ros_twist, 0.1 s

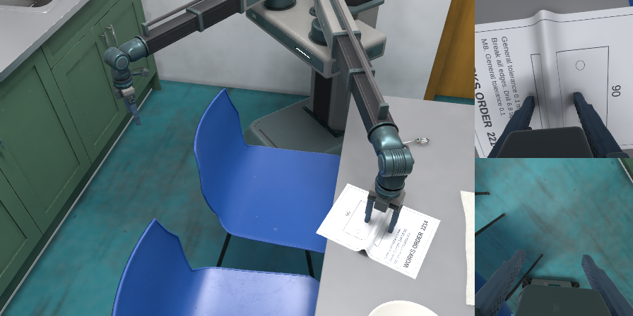R 813 30 742, 0 0 -100, 0 -100 0, 80. L 401 868 743, 0 0 -100, 44 -90 0, 55. Camera 1038 1354 1756, -30 -64 -71, -87 49 -7

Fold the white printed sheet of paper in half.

right_twist: {linear: {x: 0.000, y: 0.000, z: 0.000}, angular: {x: 0.00, y: 0.00, z: 0.00}}
right_gripper: {position: 0.080}
left_twist: {linear: {x: -0.005, y: 0.001, z: 0.000}, angular: {x: 0.16, y: -0.17, z: -0.08}}
left_gripper: {position: 0.060}
